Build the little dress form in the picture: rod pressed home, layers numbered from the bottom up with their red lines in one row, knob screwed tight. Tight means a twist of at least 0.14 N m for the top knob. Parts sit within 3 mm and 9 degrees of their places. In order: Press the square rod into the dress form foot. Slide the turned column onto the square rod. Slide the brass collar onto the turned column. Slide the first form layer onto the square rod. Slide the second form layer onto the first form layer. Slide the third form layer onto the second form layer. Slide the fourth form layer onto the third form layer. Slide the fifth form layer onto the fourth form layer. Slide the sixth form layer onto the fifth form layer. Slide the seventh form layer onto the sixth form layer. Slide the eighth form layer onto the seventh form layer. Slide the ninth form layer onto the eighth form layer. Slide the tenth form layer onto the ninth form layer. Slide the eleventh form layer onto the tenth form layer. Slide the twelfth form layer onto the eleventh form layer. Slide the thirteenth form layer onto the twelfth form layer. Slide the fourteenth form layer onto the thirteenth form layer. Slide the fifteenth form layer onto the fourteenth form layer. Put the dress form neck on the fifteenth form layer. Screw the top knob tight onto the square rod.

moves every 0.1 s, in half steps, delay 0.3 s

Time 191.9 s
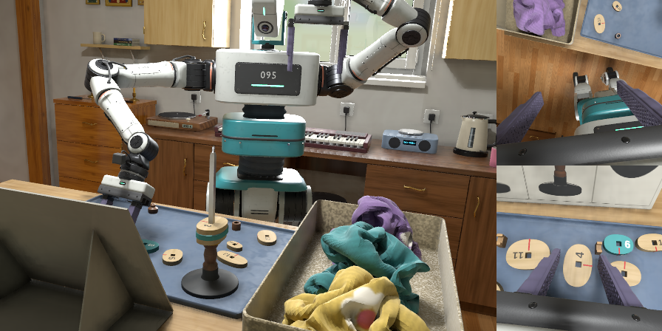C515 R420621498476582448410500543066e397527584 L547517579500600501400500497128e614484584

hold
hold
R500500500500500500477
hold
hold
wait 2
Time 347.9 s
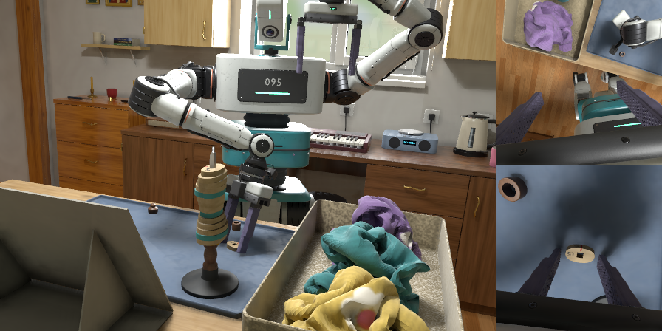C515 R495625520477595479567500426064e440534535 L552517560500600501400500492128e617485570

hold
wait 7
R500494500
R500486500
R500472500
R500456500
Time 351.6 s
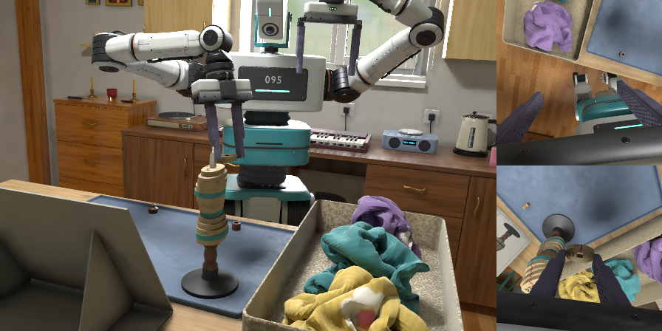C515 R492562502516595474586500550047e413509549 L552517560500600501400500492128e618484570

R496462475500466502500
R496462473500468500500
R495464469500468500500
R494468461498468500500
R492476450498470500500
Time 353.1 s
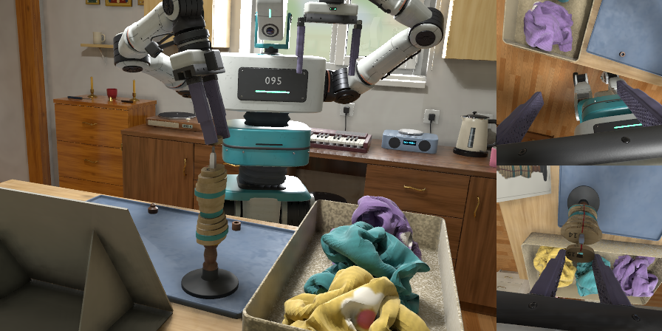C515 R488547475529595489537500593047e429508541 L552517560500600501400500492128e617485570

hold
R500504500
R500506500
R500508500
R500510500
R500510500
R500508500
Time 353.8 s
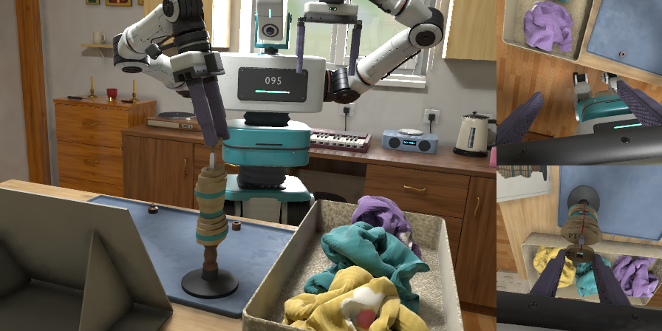C515 R488548475529595488537500593047e429508541 L552517560500600501400500492128e617485570

R500508500
R500510500
R500510500
R500508502
R500508502
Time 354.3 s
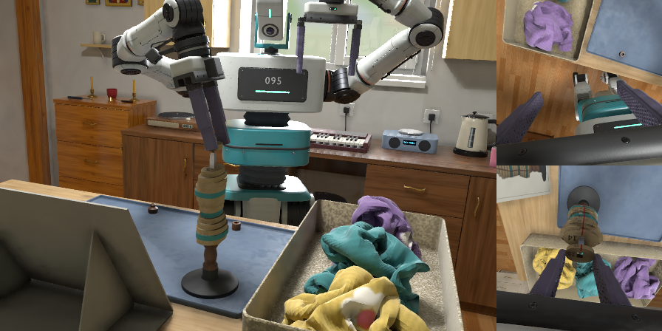C515 R488550475529595488537500593047e428509541 L552517560500600501400500492128e617485570

R500510500
R500510498
R500508500
R500508500
R500508500
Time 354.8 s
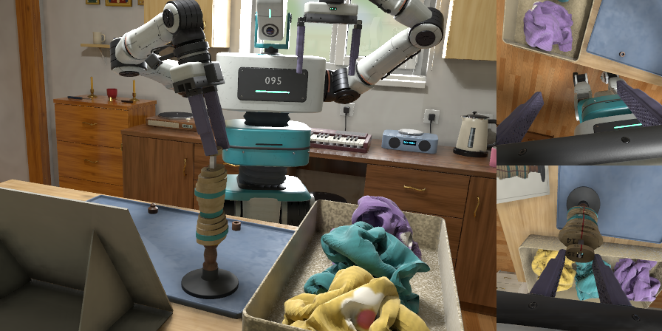C515 R488553475529595488537500593047e427511541 L552517560500600501400500492128e617485570

hold
hold
hold
R500502500
R498506500
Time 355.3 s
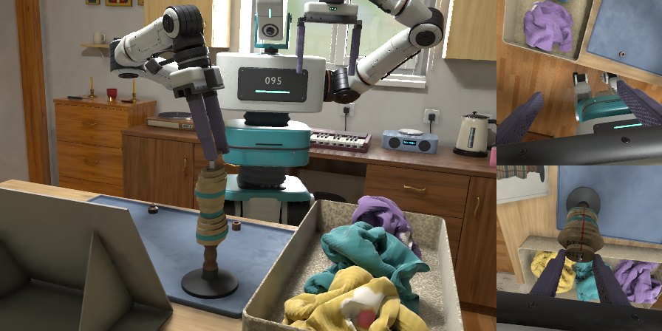C515 R488555475529595488537500593047e426512541 L552517560500600501400500492128e617485570

R498512500
R500514500
R500516500
R500516500
R500512500
R500508500
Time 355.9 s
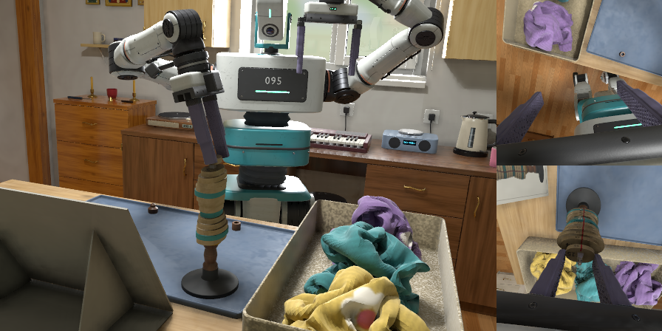C515 R487558475529595488537500593047e426513541 L552517560500600501400500492128e617485570

hold
hold
hold
R500500500500500500519
hold
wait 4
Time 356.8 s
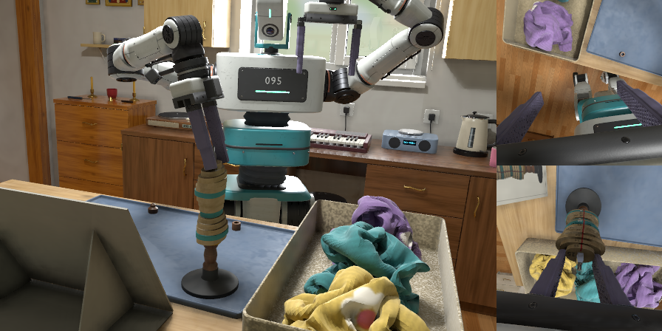C515 R487560475529595488537500593047e425514541 L552517560500600501400500492128e617485570

R496498501
R491496503
R481492507
R468486513
R461482516
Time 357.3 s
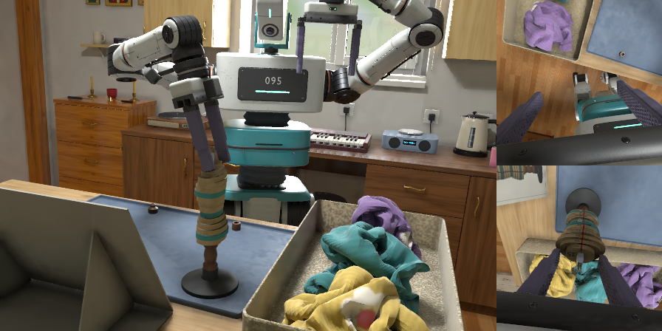C515 R487560475529595488537500593066e425514541 L552517560500600501400500492128e617485570

R461482516
R468486513
R476490510e484490512
R485494506
hold
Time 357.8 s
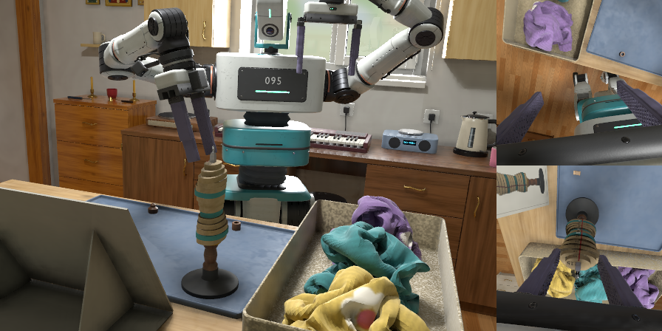C515 R479556478529595488537500593066e418513545 L552517560500600501400500492128e617485570

hold
hold
R503504507
R504506515502500502500
R504512527501500504500
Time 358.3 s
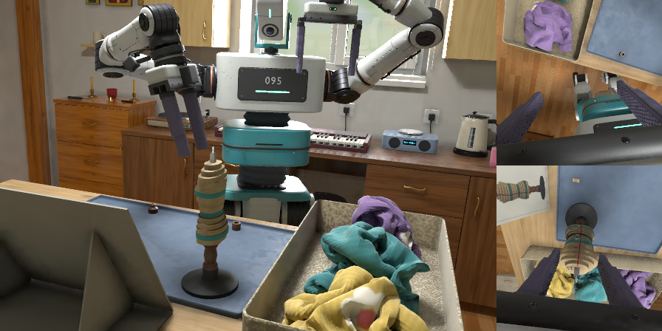C515 R475555480529595488537500593066e416512547 L552517560500600501400500492128e617485570

R508516540503500507494
R510522554503500507500
R510526564505500509491
R513538573504500511500
R516548579506500511500
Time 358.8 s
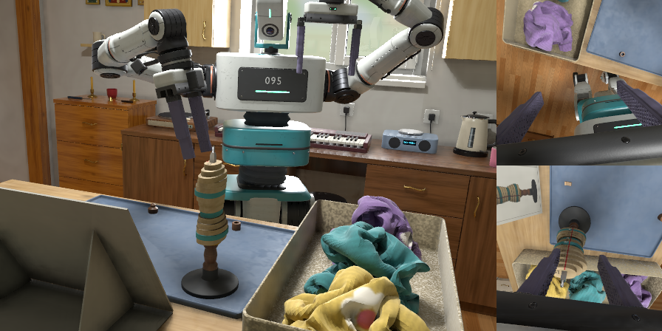C515 R477558487525596490537500593066e413513548 L552517560500600501400500492128e617485570

R518556580506500511500
R520560578506498511495
R523564574507498509500e500508498
R525566571505500509500
R526568567505500509500
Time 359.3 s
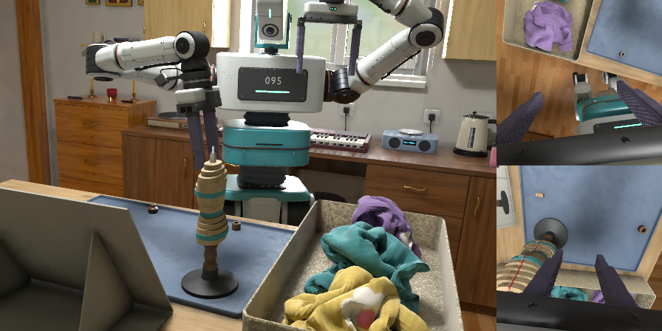C515 R481570508515599493537501593052e408515552 L552517560500600501400500492128e617485570

R526570565505500507496
R524570565505500507500
R524572567503500507500
R522568566503500507500
R520564564503500507500
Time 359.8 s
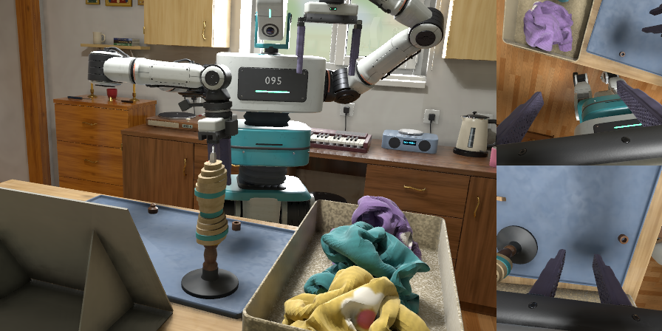C515 R488589527507600497537500593048e410519549 L552517560500600501400500492128e617485570

R521558562503500505500e532520479
R521554560
R518552555502500502500
R514550551
R509546536
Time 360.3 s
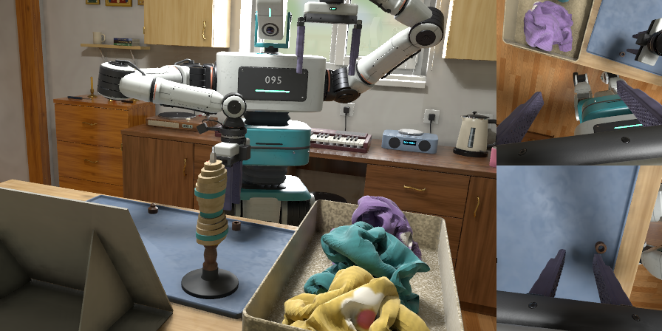C515 R494607544501600500537500593048e418526543 L552517560500600501400500492128e617484570

R505544523
R502540510
R502534502
R502524500
R500516500
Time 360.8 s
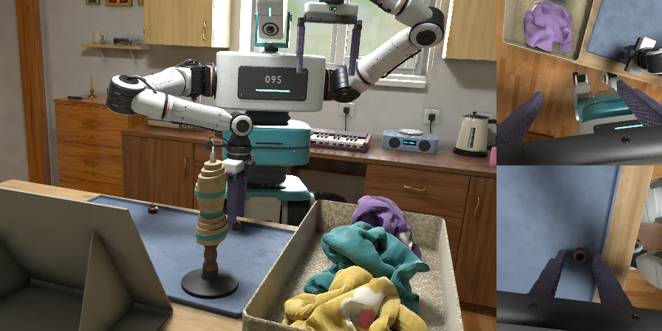C515 R497620555500600500537500593048e425534540 L552517560500600501400500492128e618484570

R500508500
R500504500
hold
R500500500500500500468
hold
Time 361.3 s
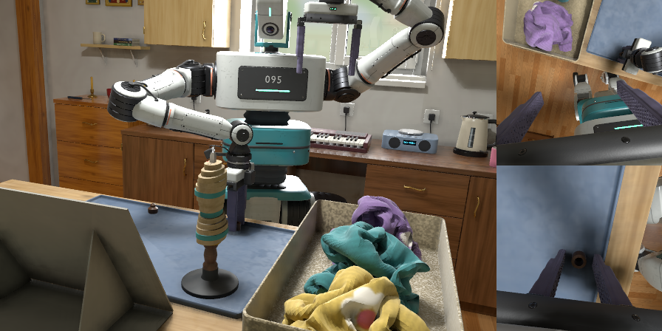C515 R497625555500600500537500593048e426538540 L552517560500600501400500492128e618484570

hold
hold
hold
hold
hold
R500500500500500500493
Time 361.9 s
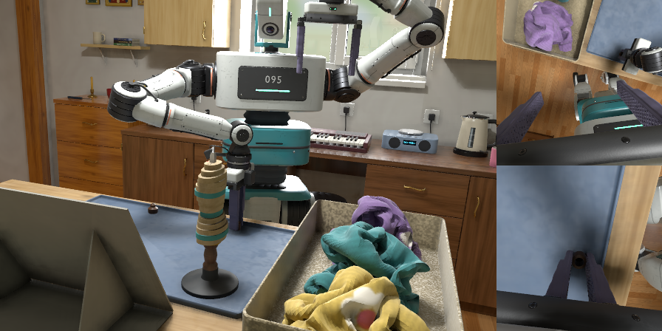C515 R497625555500600500537500593022e426538540 L552517560500600501400500492128e618484570

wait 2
R500492500
R498484498
R498472498
R501460496e498470498
R498448486
R496440473
R494432461
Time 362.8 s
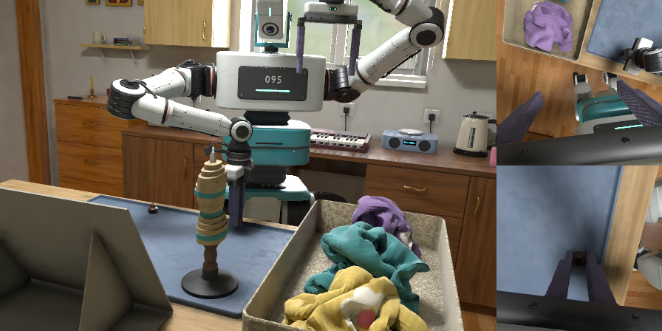C515 R497622554500600500537500593023e425536540 L552517560500600501400500492128e618484570

R492426450
R491424442
R491424438
R491426440
R491428442
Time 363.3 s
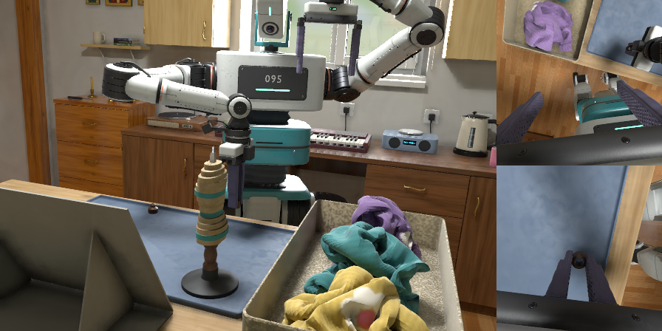C515 R495604546500600500537500593023e421525542 L552517560500600501400500492128e618484570

R489428442
R489428440
R489428440
R489428440e514466504
R491426440
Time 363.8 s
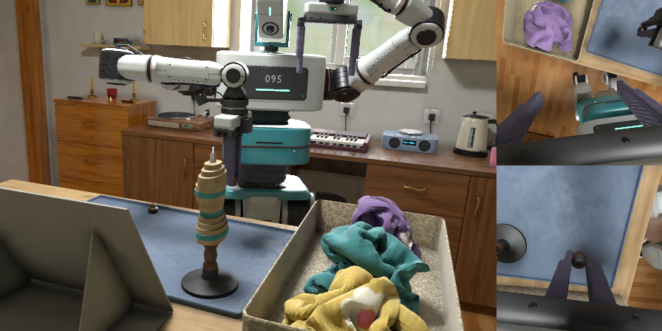C515 R493583529500600500537500593023e419516544 L552517560500600501400500492128e618484570

R493424440
R491426438
R488434437
R490438436
R492444432e541464494
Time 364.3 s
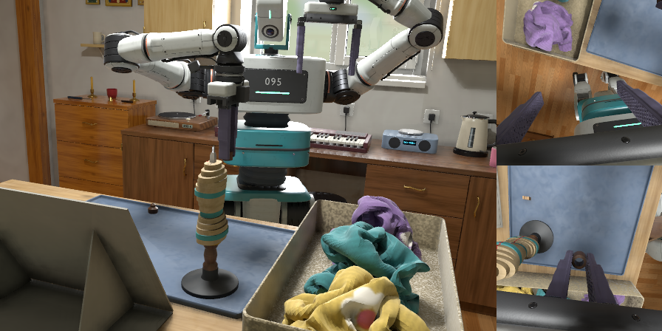C515 R490563513500600501537499593023e423508544 L552517560500600501400500492128e617485570

R491454428e547462497
R490466423
R490484423
R489498427
R489510440
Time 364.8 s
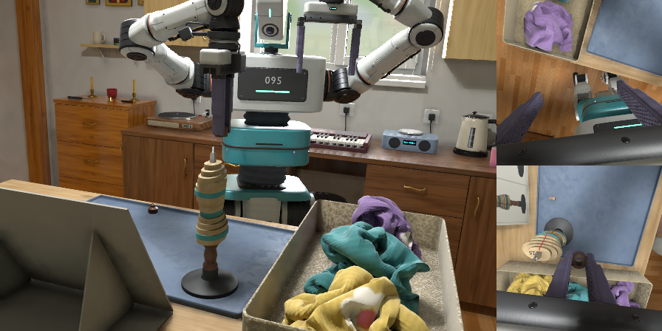C515 R488546494500600501537499593023e434499542 L552517560500600501400500492128e617485570

R491514454
R494516473
R498516488
hold
hold
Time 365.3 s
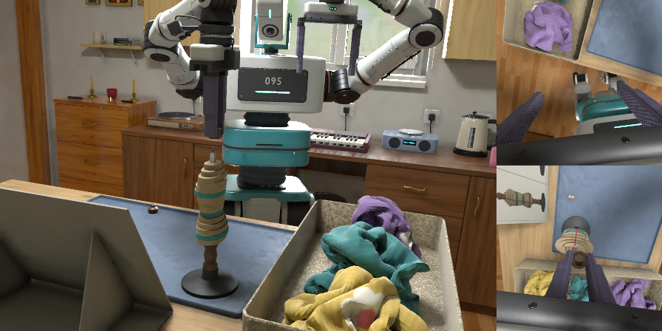C515 R485545477500600501537499593023e449500539 L552517560500600501400500492128e617485570

hold
R500504500
R500508500
R500512500
R502512500
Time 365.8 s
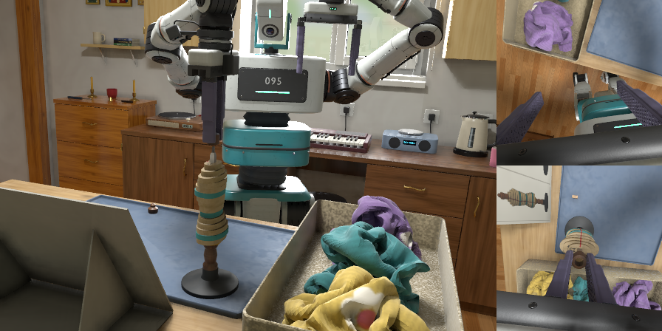C515 R485547476500600500537500593023e449501538 L552517560500600501400500492128e617485570

R502514500
R500514500
R500516500
R500516500
R500514500
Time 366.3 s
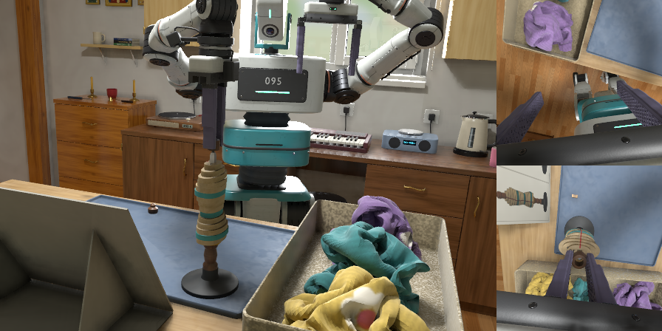C515 R485551476500600500537500593023e448503538 L552517560500600501400500492128e617485570

R500512500
R500514500
R500514500
R500512500
R500508500
